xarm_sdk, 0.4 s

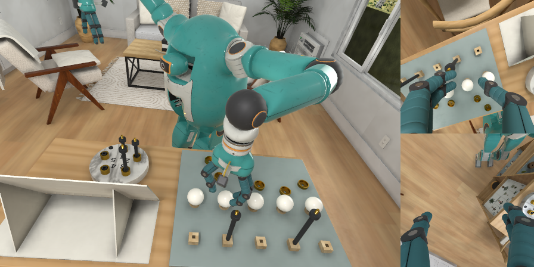R 353 -305 326, 0 0 -100, 0 100 0, 126, tips 0 -75 146, 12 74 147, -12 74 147. L 394 544 200, 0 0 -100, 39 -92 0, 39, tips 0 28 145, 12 -28 147, -12 -28 147. Base. Camera 697 740 646, -56 -55 -62, -75 65 10
right.set_servo_cartesian([352.7, -304.5, 325.5, 179.9, 0.2, 179.9])
right.set_gripper_position(850)
right.move_thumb(0.0, -74.9, 145.6)
right.move_index(11.5, 73.7, 146.7)
right.move_middle(-11.5, 73.7, 146.7)
left.set_servo_cartesian([393.8, 544.2, 199.6, 179.7, -0.1, 23.3])
left.set_gripper_position(264)
left.move_thumb(0.0, 28.5, 145.5)
left.move_index(11.5, -27.7, 146.6)
left.move_middle(-11.5, -27.9, 147.0)
base.move(0.0, 0.0, 0.0)

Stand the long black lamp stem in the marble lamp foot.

right.set_servo_cartesian([352.9, -304.6, 325.4, 179.9, 0.2, 179.9])
right.move_middle(-11.5, 73.6, 146.8)
left.set_servo_cartesian([382.2, 584.8, 179.6, 179.9, -0.2, 23.3])
left.set_gripper_position(265)
left.move_thumb(0.0, 28.2, 144.7)
left.move_index(11.5, -27.7, 146.0)
left.move_middle(-11.5, -27.8, 147.1)
base.move(0.1, 0.1, 0.0)
